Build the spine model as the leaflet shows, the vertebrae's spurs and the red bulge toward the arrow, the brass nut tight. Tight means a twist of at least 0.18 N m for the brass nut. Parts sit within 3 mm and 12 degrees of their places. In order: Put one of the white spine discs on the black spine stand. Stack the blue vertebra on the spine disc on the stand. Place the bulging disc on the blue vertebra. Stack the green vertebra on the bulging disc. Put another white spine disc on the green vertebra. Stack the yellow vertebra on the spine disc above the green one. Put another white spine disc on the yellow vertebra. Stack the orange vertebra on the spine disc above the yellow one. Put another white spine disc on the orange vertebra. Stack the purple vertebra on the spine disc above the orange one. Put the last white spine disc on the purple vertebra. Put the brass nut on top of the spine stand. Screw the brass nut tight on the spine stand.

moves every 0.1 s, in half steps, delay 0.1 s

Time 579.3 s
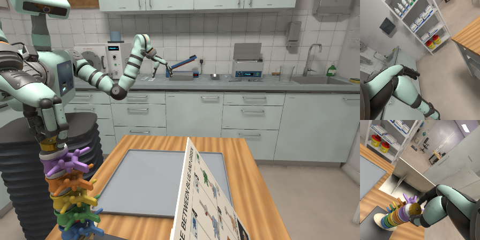C522 R450539320501600500591499459016t513520604i513559605m505536562e365532338 L476550538500600500402500482081t513510603i518411604m503410605e418567515

Ri500496500
Rt500501500i500499500
Rt501507499i501495499m500500499
Rt501512498i501491498m500500497
Rt501513497i501489497
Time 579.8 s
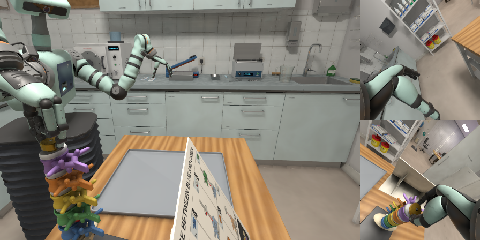C522 R450539320501600500591499459014t513520604i513557605m505536561e365532338 L476550538500600500402500482081t513510603i518411604m503410605e418567515

Rt501513497i501489497m500500497
Ri502488497m500500497
hold
Rm500500497
hold
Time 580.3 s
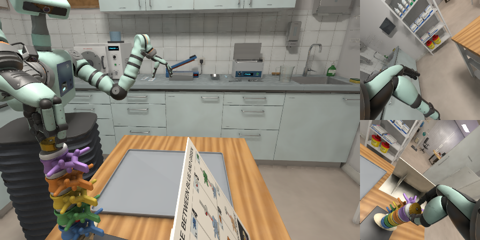C522 R450539320501600500591499459014t513521604i513557605m505537556e365532338 L476550538500600500402500482081t513510603i518411604m503410605e418567515

hold
Ri501489497m500501498
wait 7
R497496502500504500500
R497496502500512500500
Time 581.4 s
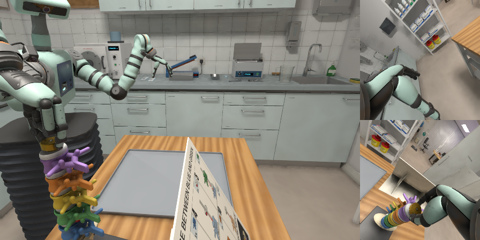C522 R450539320501600500591499459014t512521604i513557605m505538553e365532338 L476550538500600500402500482081t513510603i518411604m503410605e418567515

R497496502499518498500
R497496502499522498500
R497496502500522500500
R497496502500520500500
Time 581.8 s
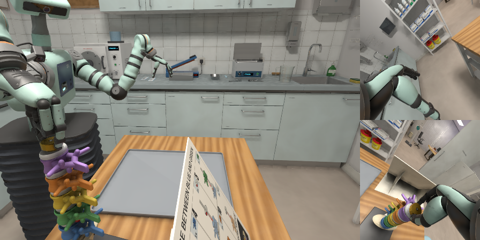C522 R450539320501600500584499447014t510521604i513557605m505538553e365530338 L476550538500600500402500482081t513510603i518411604m503410605e418567515

R497496500500518500500
R496496501500514500500t506512497m500500499
R496496501500510500500
R497496500500498500500
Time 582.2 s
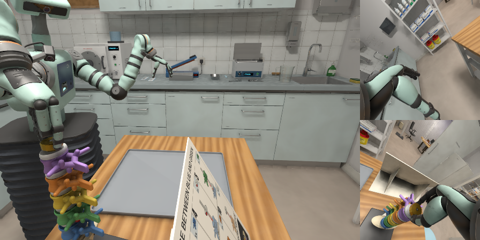C522 R450539320501600500578499437014t509521604i514557605m505538553e365528338 L476550538500600500402500482081t513510603i518411604m503410605e418567515

hold
Rt508513497
hold
R497496502
Rt505509498i500493498
Rt501502500i500498500
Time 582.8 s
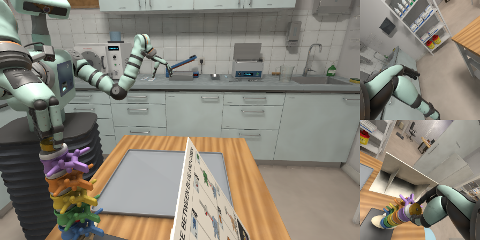C522 R450539320501600500579499439015t509520604i514558605m505537553e365529338 L476550538500600500402500482081t513510603i518411604m503410605e418567515

Rt500499500i500501500
Rt500498500i500501500
Rt501498500i500502500
Rt501498500i500502500
Rt500498500i500502500
Rt501498500m500500502
Ri499501500m500499505
Rt502499500i499501500m500500505
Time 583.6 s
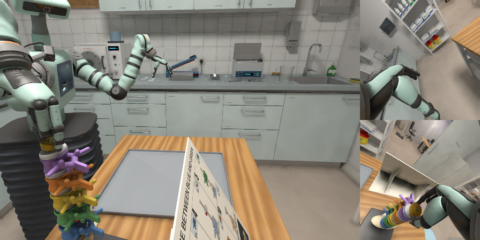C522 R450539320501600500579499438020t510516604i514561605m505537555e365528338 L476550538500600500402500482081t513510603i518411604m503410605e418567515

Ri499501500m500500505
Rt502500500i500501500m500500505
Ri500501500
Rm500500503
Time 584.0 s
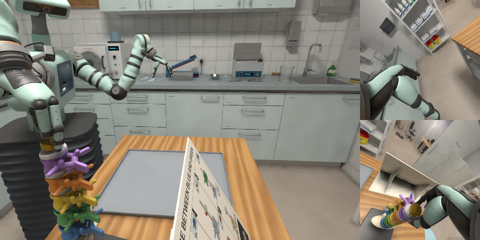C522 R450539320501600500579499438021t512516604i513562605m505537561e365528338 L476550538500600500402500482081t513510603i518411604m503410605e418567515

R497496502500496500500t501498500i500503500
R497496502500488500500t500498500
R497496502500478500500
R496496501500466500500
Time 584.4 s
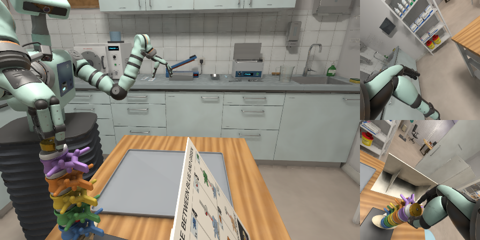C522 R450539320501600500584499446024t513515604i513565605m505537562e365530338 L476550538500600500402500482081t513510603i518411604m503410605e418567515

R496496501500454500500
R498496501500444500500
R498496501500436500500
R497496502499432498500
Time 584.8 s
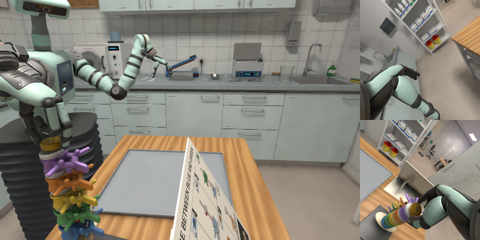C522 R450539320500600501599500485024t513514604i513565605m505537562e367534338 L476550538500600500402500482081t513510603i518411604m503410605e418567515

R497496502499434498500
R497496502498444501500
R497496502498454501500
R497496502500466500500
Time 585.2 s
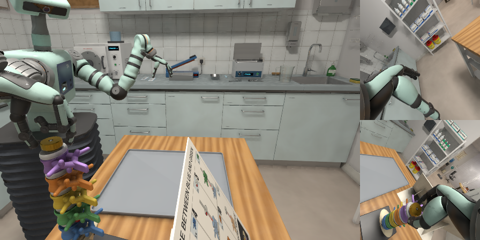C522 R450539320500600500596500528024t513514604i513565605m505537562e373533338 L476550538500600500402500482081t513510603i518411604m503410605e418567515

R497496502500478500500
hold
R497496502499498498500
hold
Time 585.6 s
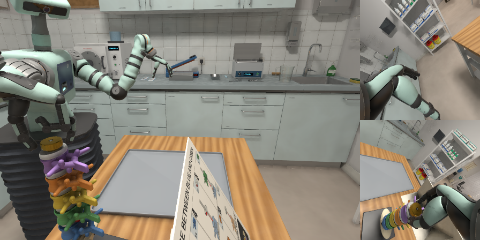C522 R450539320501600500593499538024t513514604i513565605m505537562e374532338 L476550538500600500402500482081t513510603i518411604m503410605e418567515

R497496502500500500500
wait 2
Rt500504500i500496500
Rt500505500i500495500
Rt500505500i500495500
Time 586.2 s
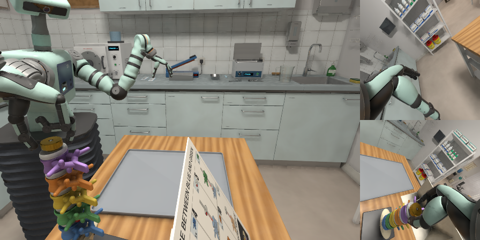C522 R450539320501600500593499538020t513517604i513562605m505537562e374532338 L476550538500600500402500482081t513510603i518411604m503410605e418567515

Rt500504500i500495500
Rt500504500i500495500
Ri500495500
Rt500506499i500493498
Rt501517495i502483494m500500497
Rt503527490i504474489
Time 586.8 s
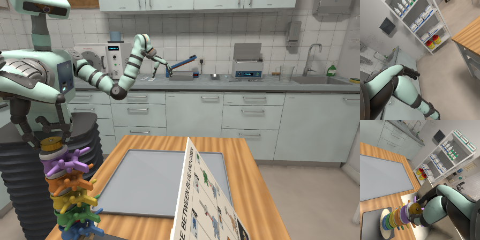C522 R450539320501600500593499538014t513521604i513557605m505537562e374532338 L476550538500600500402500482081t513510603i518411604m503410605e418567515

Rt503527489i505474489
Rt503528489i504473488m500500497
hold
Ri505473489m500500497
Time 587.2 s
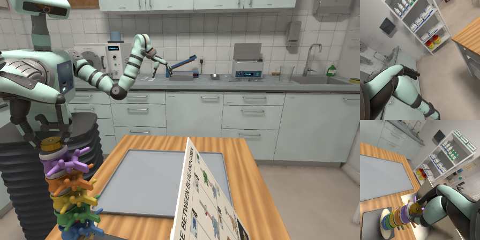C522 R450539320501600500593499538012t513522604i512557605m505537558e374532338 L476550538500600500402500482081t513510603i518411604m503410605e418567515

hold
Rm500500498
hold
Rm500500498
hold
R497494500500504500500
R497494500500508500500m500501498
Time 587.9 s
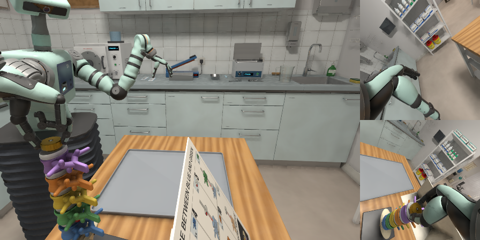C522 R450539320501600500593499537012t513522604i513557605m505537554e374532338 L476550538500600500402500482081t513510603i518411604m503410605e418567515

R497496502500510500500
R497496502500510500500
R497494500500510500500
R497494500500508500500
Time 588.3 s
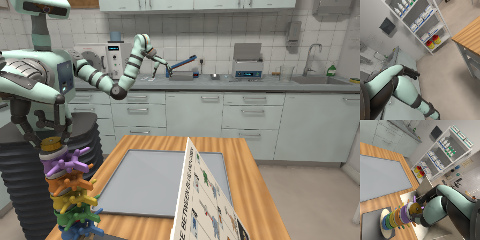C522 R450539320500600500595500531013t512522604i513557605m505538552e373533338 L476550538500600500402500482081t513510603i518411604m503410605e418567515

R497496502500508500500
R497496502499510498500
R497494500499510498500
R497494500500510500500
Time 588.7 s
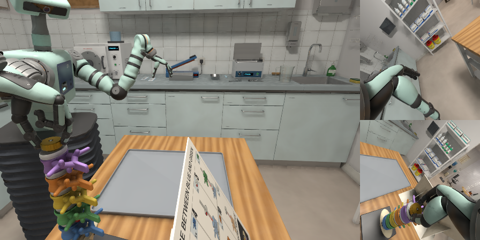C522 R450539320501600500597499524013t510522604i514557605m505538552e372533338 L476550538500600500402500482081t513510603i518411604m503410605e418567515

R497496500500510500500
R497496500500510500500t507527489
R497496500500510500500
R497496500500508500500
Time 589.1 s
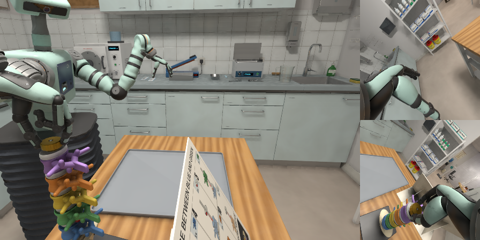C522 R450539320501600500598499518013t510522604i514557605m505538552e371534338 L476550538500600500402500482081t513510603i518411604m503410605e418567515

R497496500500508500500
Rt509528489
R497496500500504500500
R497496500500504500500
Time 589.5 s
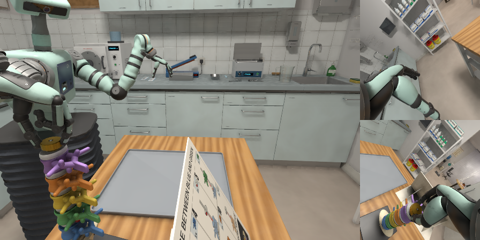C522 R450539320501600500599499514013t509522604i514556605m505538552e370534338 L476550538500600500402500482081t513510603i518411604m503410605e418567515

R497496500500504500500
R497496500500504500500t511528489
R497496500498504501500
R497496500498506501500
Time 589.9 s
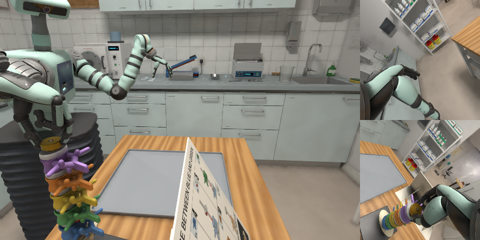C522 R450539320501600500599499512013t509522604i514556605m505538552e370534338 L476550538500600500402500482081t513510603i518411604m503410605e418567515

hold
R497496500500504500500
R496496501500500500500
Rt512529488
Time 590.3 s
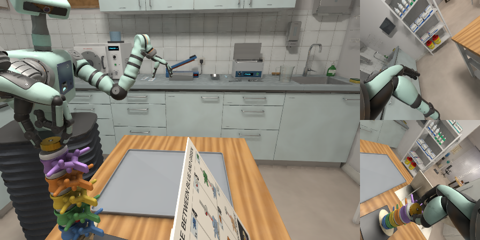C522 R450539320500600500600500510013t509522604i515556605m505538552e370534338 L476550538500600500402500482081t513510603i518411604m503410605e418567515

hold
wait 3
Rt513529488
hold
hold
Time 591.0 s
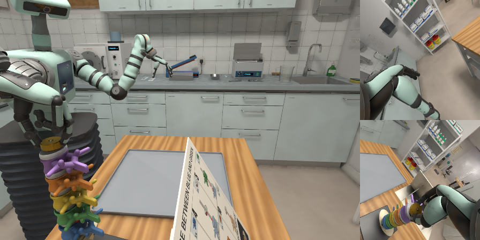C522 R450539320500600500599500511013t510522604i515557605m505538552e370534338 L476550538500600500402500482081t513510603i518411604m503410605e418567515

hold
hold
Rt514529488i503474489
hold
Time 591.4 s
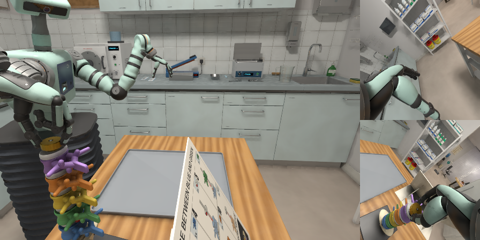C522 R450539320500600500599500511013t511522604i514557605m505538552e370534338 L476550538500600500402500482081t513510603i518411604m503410605e418567515

hold
Ri505475490
R497496502
hold
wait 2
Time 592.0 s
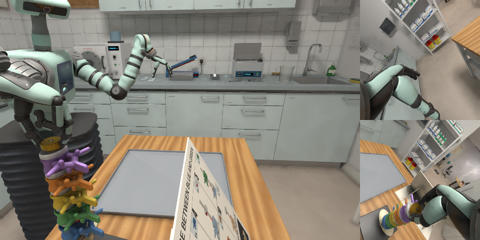C522 R450539320500600500599500511013t513521604i513556605m505538552e370534338 L476550538500600500402500482081t513510603i518411604m503410605e418567515

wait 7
Rt509529488
hold
hold
hold
hold
Rt507521493i502482494
Rt502506499i500494499
Rt500499500i500501500
Rt501499500
Rt501498500i500502500
Rt501498500i500502500
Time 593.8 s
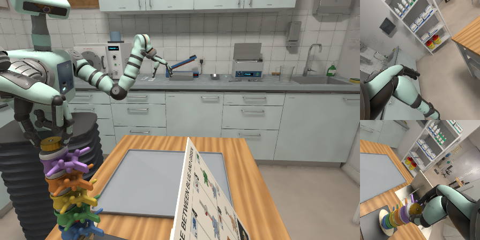C522 R450539320500600500599500510017t513519604i513559605m505538552e370534338 L476550538500600500402500482081t513510603i518411604m503410605e418567515

Rt501493500i500506500m500499502
Rt500491500i500510500m500499506
Ri500507500m500499507
Rm500499506
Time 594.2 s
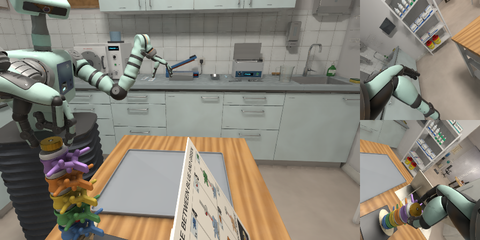C522 R450539320500600500600500510028t513511604i513567605m505537557e370534338 L476550538500600500402500482081t513510603i518411604m503410605e418567515

Rt500499500i500501500m500500504
Rm500500503
hold
hold
R497488502t500499500i500502500
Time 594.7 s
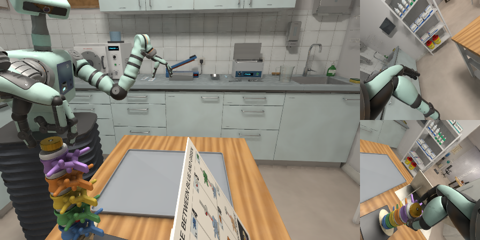C522 R450539320500600500600500510030t513510604i513568605m505536562e370534338 L476550538500600500402500482081t513510603i518411604m503410605e418567515

R497478502t500498500i500503500
R496468501t500496500i500504500
R493458501t500497500i500502500
R487450500t500494500i500505500
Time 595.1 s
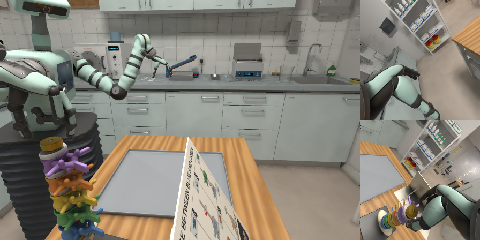C522 R450533320500600500599500510034t513507604i513572605m505536562e371530338 L476550538500600500402500482081t513510603i518411604m503410605e418567515

R480446497502502499500t500498500i500502500
R469448496503504500500t500493500i500507500
R458454492503508500500t500497500i500502500
R451460489504508499500t500493500i500507500
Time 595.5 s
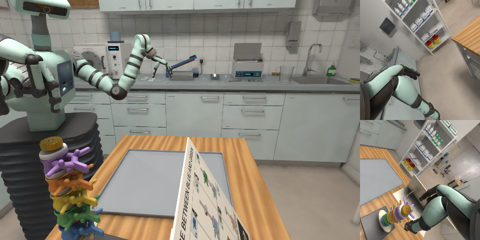C522 R444523319500600502600499507043t513502605i513577605m505536562e370525338 L476550538500600500402500482081t513510603i518411604m503410605e418567515

R449466489506508501500t500497500i500503500
R455472491506510501500t500493500i500507500
R462474494504508502500t500497500i500503500
R471480495503504500500t500493499i500507499
